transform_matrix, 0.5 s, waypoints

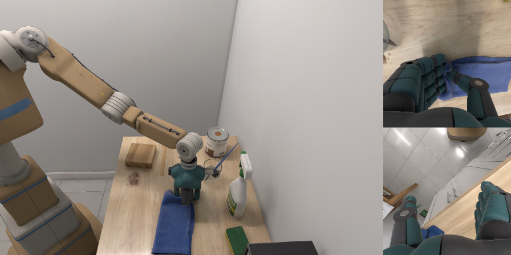R 660 -241 1108, 0 0 -100, 0 100 0, 156, tips 0 -96 181, 43 93 184, 14 93 184, -14 93 184, -43 93 184. L 638 414 939, 7 -8 -99, 60 -79 10, 1, tips 0 12 176, 43 -15 182, 14 -15 182, -14 -15 182, -43 -15 182. Camera 982 -21 1757, -48 61 -63, 75 65 6
right matrix: -1.000 -0.001 -0.002 0.660 0.000 1.000 -0.003 -0.241 0.002 -0.003 -1.000 1.108; gripper: 0.156; thumb: 0.000 -0.096 0.181; index: 0.043 0.093 0.184; middle: 0.014 0.093 0.184; ring: -0.014 0.093 0.184; little: -0.043 0.093 0.184
left matrix: 0.794 0.604 0.068 0.638 0.608 -0.790 -0.077 0.414 0.007 0.102 -0.995 0.939; gripper: 0.001; thumb: 0.000 0.012 0.176; index: 0.043 -0.015 0.182; middle: 0.014 -0.015 0.182; ring: -0.014 -0.015 0.182; little: -0.043 -0.015 0.182

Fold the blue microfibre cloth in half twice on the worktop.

right matrix: -1.000 -0.001 -0.002 0.660 -0.001 1.000 -0.003 -0.241 0.002 -0.003 -1.000 1.108
left matrix: 0.764 0.641 0.072 0.650 0.645 -0.759 -0.087 0.398 -0.001 0.113 -0.994 0.977; gripper: 0.000; thumb: 0.000 0.001 0.172; index: 0.043 -0.008 0.180; middle: 0.014 -0.008 0.180; ring: -0.014 -0.008 0.180; little: -0.043 -0.008 0.180
